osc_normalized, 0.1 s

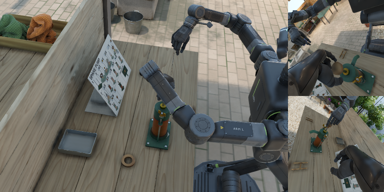R 448 -310 1103, 4 8 -100, 53 84 9, 10, tips 15 29 124, 15 64 126, 7 44 74, -9 40 66, -21 39 59. L 492 -1 1070, 0 0 -100, 57 82 0, 38, tips 13 -11 124, 17 -84 126, 7 -44 68, -10 -40 59, -22 -40 52. Base. Camera 492 947 2000, 7 -70 -71, -99 -16 6

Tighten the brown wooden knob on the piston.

[0.000, 0.000, 0.000, 0.000, 0.000, 0.000, 0.80, 0.000, 0.000, 0.000, 0.000, 0.000, 0.000, 0.000, 0.000, 0.000, 0.000, 0.000, 0.000, 0.000, 0.000, 0.000, 0.000, 0.000, 0.000, 0.000, 0.000, 0.000, 0.15, 0.000, 0.000, 0.000, 0.000, 0.000, 0.000, -0.006, -0.003, 0.010, 0.000, 0.000, 0.000, 0.005, 0.006, 0.022, 0.000, 0.000, 0.000]
